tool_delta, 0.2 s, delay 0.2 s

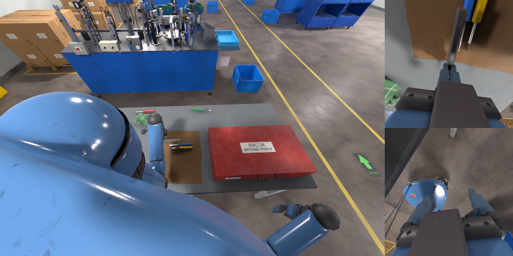R 465 773 4, 0 100 0, 85 0 -53, 94. L -201 757 429, 0 100 0, 3 0 -100, 7. Base. Head 32 55. Camera 1610, 0 82 57, 100 0 0

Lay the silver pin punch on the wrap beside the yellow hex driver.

R500500500 L559538500500501499498 B500500500
